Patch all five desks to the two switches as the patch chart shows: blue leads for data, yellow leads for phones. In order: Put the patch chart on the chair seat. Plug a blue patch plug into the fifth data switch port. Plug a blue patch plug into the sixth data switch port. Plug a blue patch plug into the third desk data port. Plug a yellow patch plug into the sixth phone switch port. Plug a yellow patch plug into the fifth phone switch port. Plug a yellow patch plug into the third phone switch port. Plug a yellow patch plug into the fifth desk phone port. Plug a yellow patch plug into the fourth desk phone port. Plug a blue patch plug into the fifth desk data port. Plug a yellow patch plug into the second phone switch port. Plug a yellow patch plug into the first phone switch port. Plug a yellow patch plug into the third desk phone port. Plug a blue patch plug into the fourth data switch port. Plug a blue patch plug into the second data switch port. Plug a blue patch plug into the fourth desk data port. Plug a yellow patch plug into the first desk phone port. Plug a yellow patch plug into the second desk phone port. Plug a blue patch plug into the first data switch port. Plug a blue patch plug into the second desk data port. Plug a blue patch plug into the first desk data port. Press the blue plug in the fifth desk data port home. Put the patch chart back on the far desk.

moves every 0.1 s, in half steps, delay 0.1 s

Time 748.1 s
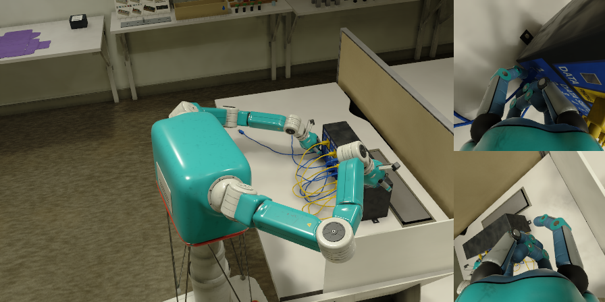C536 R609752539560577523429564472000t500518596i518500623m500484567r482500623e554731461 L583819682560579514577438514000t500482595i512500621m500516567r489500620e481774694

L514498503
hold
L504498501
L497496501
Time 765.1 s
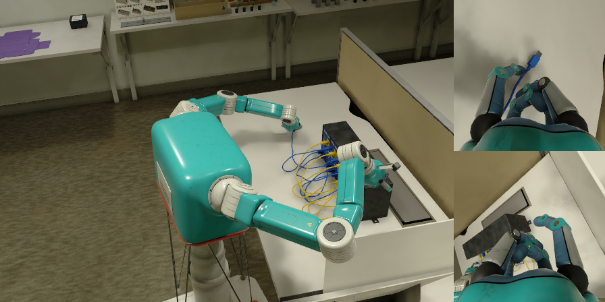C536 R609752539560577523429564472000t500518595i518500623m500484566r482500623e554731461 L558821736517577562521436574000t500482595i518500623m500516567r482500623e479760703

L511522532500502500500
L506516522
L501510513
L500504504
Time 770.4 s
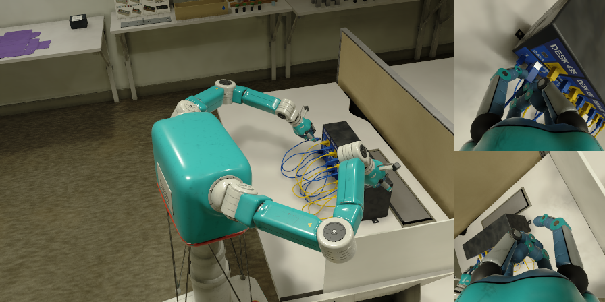C536 R609752539560577523429564472000t500518595i518500623m500484567r482500623e554731461 L575799678560580509578439516000t500482595i512500621m500516567r488500621e478749706

L518496503
L514496501
L511496500
L508496501
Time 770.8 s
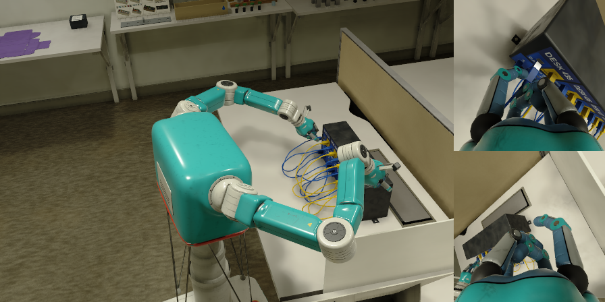C536 R609752539560577523429564472000t500518595i518500623m500484567r482500623e554731461 L578799679562578510576437514000t500482595i512500621m500516567r488500621e480750705

L506496500
L506496500
L504496500
hold
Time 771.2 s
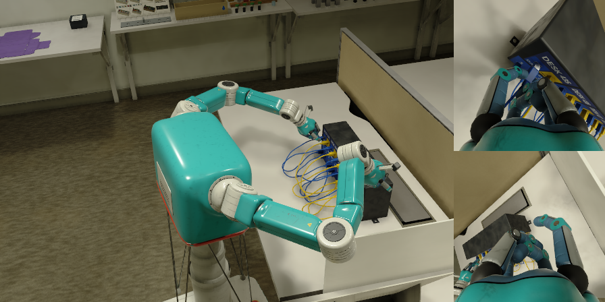C536 R609752539560577523429564472000t500518595i518500623m500484567r482500623e554731461 L580799679562578510576437514000t500482595i512500621m500516567r488500621e482750704

hold
L504496500
L506496500
L508496501
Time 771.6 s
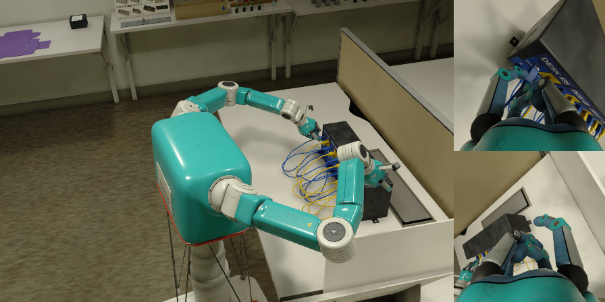C536 R609752539560577523429564472000t500518595i518500623m500484567r482500623e554731461 L581799679562578510576437514000t500482595i512500621m500516567r488500621e482750704

L510496502
L514494503
L516496502
L516496504
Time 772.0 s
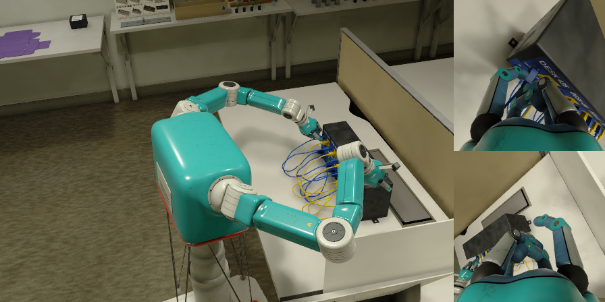C536 R609752539560577523429564472000t500518596i518500623m500484566r482500623e554731461 L582799679562578510577437514000t500482595i512500620m500516567r489500621e483750703

L516496504
L514496503
L512496503
L504496501
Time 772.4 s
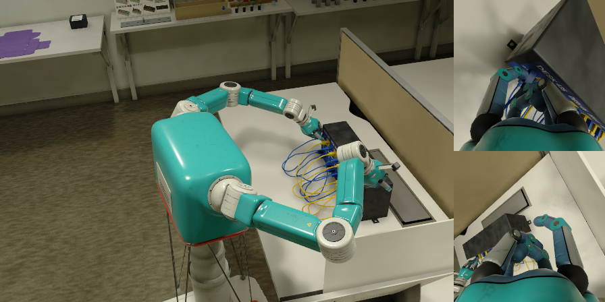C536 R609752539560577523429564472000t500518595i518500623m500484567r482500623e554731461 L583799680562578510577437514000t500482595i511500620m500516567r488500620e484750702

L496494500
hold
hold
hold
L498496499
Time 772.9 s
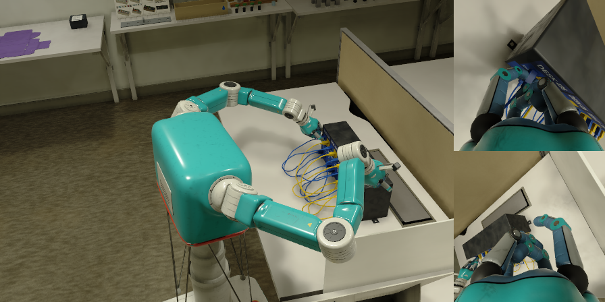C536 R609752539560577523429564472000t500518595i518500623m500484567r482500623e554731461 L583799680562578510576437514000t500482596i511500620m500516567r488500621e484750703

Li502500498r499500498
Li507500499r493500499
hold
Li507500499r493500499
Li505500501r493500499
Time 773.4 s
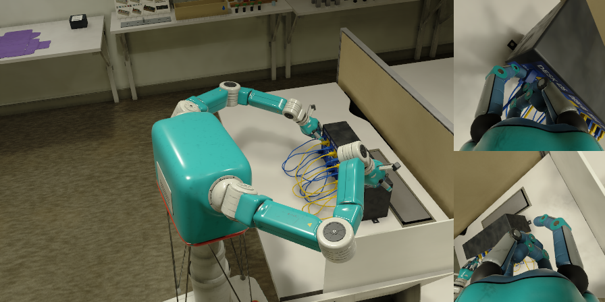C536 R609752539560577523429564472000t500518595i518500623m500484567r482500623e554731461 L583798680562578510576437514000t500482595i517500619m500516567r483500619e483750703

Li502500501r492500500
Lr491500502
Lr492500504
Lr498500503
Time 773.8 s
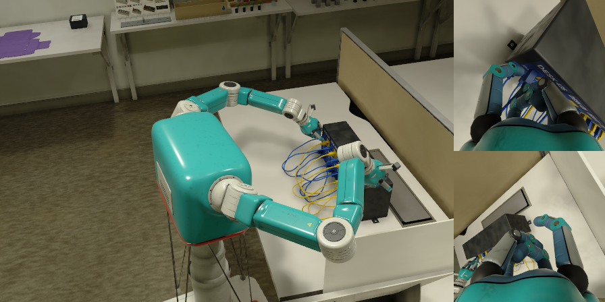C536 R609752539560577523429564472000t500518595i518500623m500484567r482500623e554731461 L583798680562578510576437514000t500482595i520500620m500516567r478500619e483750703

Lr503500502
Lr506500501
Lr507500501
Lr506500500
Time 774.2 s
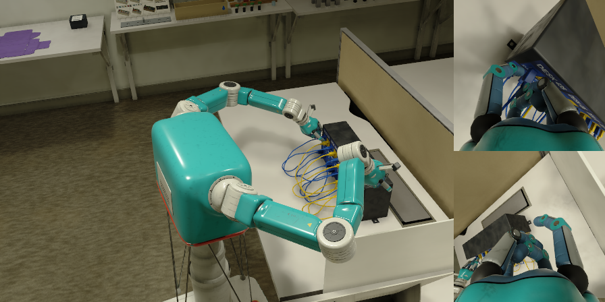C536 R609752539560577523429564472000t500518595i518500623m500484567r482500623e554731461 L583798680562578510576437514000t500482595i520500620m500516567r481500621e483750703

L496494500r503500499
L477484498r498500499
L457472494i499500501r497500500e470478523
L435456492i499500502r497500502
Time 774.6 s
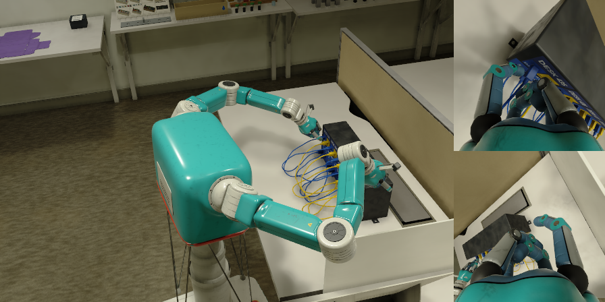C536 R609752539560577523429564472000t500518595i518500623m500484567r482500623e554731461 L580797679562578510576437514000t500482595i520500620m500516567r484500620e482749704

L420442495500498500500i498500502
L429426511500494500500i499500502
L447412526500490500500r500500501
L457402533500488500500
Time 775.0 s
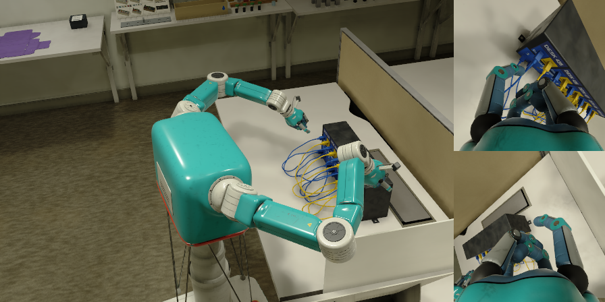C536 R609752539560577523429564472000t500518595i518500623m500484567r482500623e554731461 L565784680562577513576436516000t500482596i519500623m500516567r481500622e471742710

L458400531500488500500
Re501500498 L458400531501488498500e460442508
L458404531501486498500
L455422532500488500500
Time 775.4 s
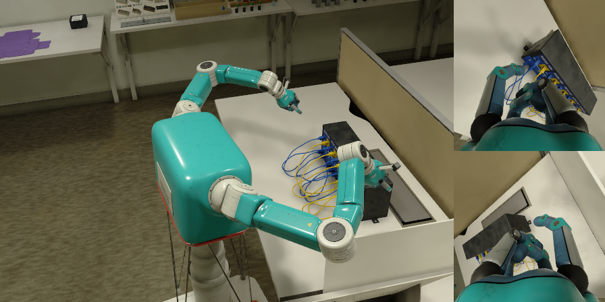C536 R609752539560577523429564472000t500518595i518500623m500484567r482500623e554731461 L556763688562576519573435523000t500482595i519500623m500516567r481500623e462730714

L457440533502490501500
L464466531502492501500
L473486524500494500500
L484496513
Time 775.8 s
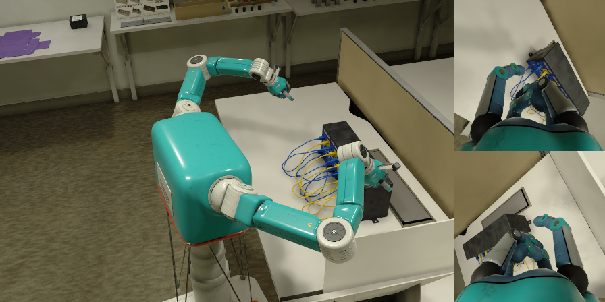C536 R609752539560577523429564472000t500518595i518500623m500484567r482500623e554731461 L548753694560576523571435527000t500482595i519500623m500516567r481500623e453723714

hold
hold
hold
R486510518500502500500
R471526540500504500500
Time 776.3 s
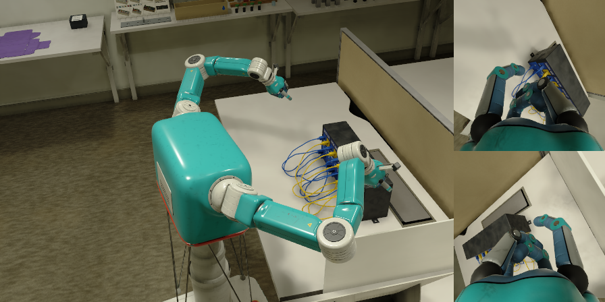C536 R609752539560577523429564472000t500518595i518500623m500484567r482500623e554731461 L547753695560576524571436528000t500482595i519500623m500516567r482500623e451722715

R457542565501506498500
R449554581501506498500
R446560588500506500500
R445562590500508500500
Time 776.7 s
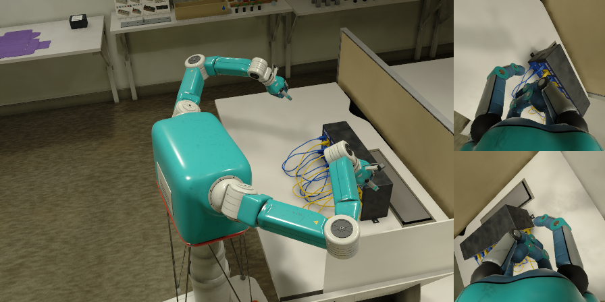C536 R601761552561576521428565475000t500518595i518500623m500484567r482500623e561738471 L547753695560576524571436528000t500482595i519500623m500516567r481500623e451722715

R450562594500510500500
R458564595500510500500
R473566597500510500500
R488564596500512500500e508518611
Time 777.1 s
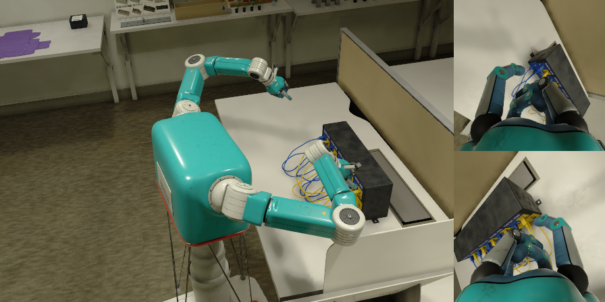C536 R591776572562577517426564480000t500518596i518500623m500484566r482500623e568749493 L547753695560576524571436528000t500482595i519500623m500516567r482500623e451722715

R499560585500512500500e503508591
R507554565501508498500e495518569
R511546539
R512532518
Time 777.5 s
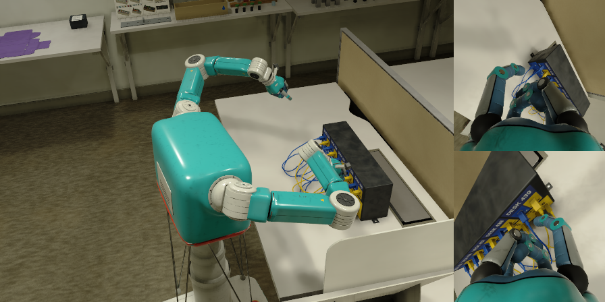C536 R590790591564576511425565486000t500518595i518500623m500484567r482500623e569753513 L547753696560576524571436528000t500482595i519500623m500516567r482500623e451722715

R507514505500500500500
R500502500
hold
R498496499
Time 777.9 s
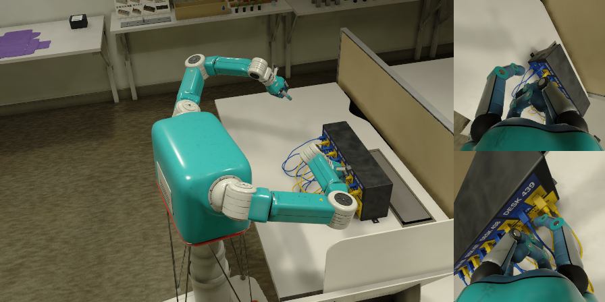C536 R592795593564576511425565486000t500518595i518500623m500484567r482500623e568755515 L547753695560576524571436528000t500482596i519500623m500516567r482500623e451722715

R500496500
R507500505502500501500
R516506508
R523508507
R522508504
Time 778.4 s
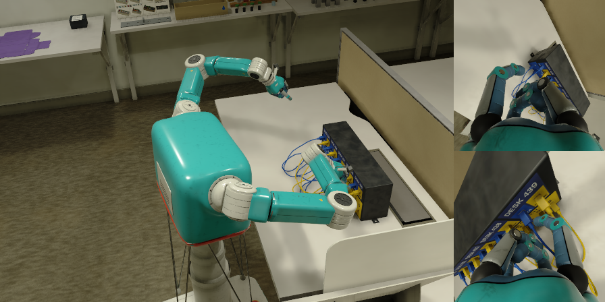C536 R594796594563577512425564486000t500518595i518500623m500484567r482500623e568756516 L547753695560576524571436528000t500482595i519500623m500516567r481500623e451722715

R514504503
R506500502
R502498501
hold
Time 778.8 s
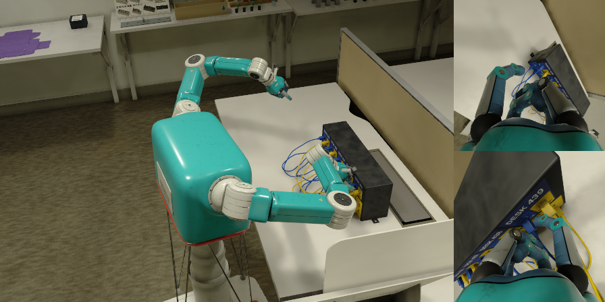C536 R597798595563577512425564486000t500518595i518500623m500484567r482500623e568756516 L547753695560576524571436528000t500482595i519500623m500516567r482500623e451722715

hold
hold
Ri491500499r509500498
Ri486500493r514500493
Ri486500493r514500493
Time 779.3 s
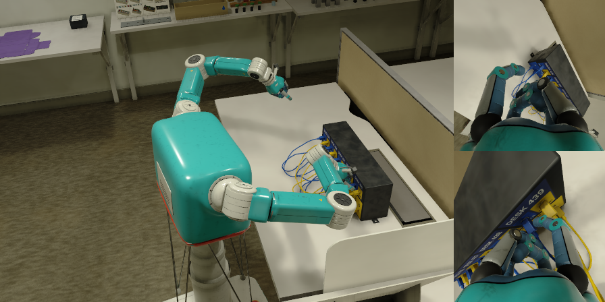C536 R598798595563577512425564486000t500518595i515500623m500484567r486500623e568756516 L547753695560576524571436528000t500482595i519500623m500516567r481500623e451722715

Ri486500492r514500492
Ri486500492r514500492
hold
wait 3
R500494500
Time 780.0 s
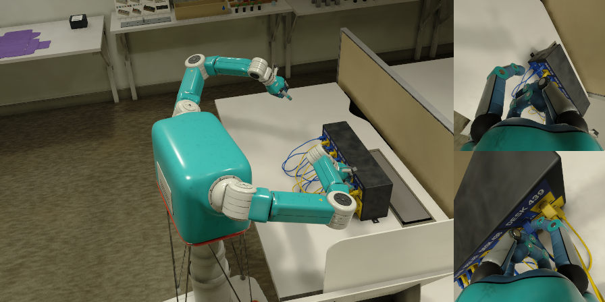C536 R598798595563577512425564486000t500518595i512500621m500484567r489500621e568756516 L547753695560576524571436528000t500482596i519500623m500516567r482500623e451722715

R502494501
R502496501
R504496500
hold
R506494500
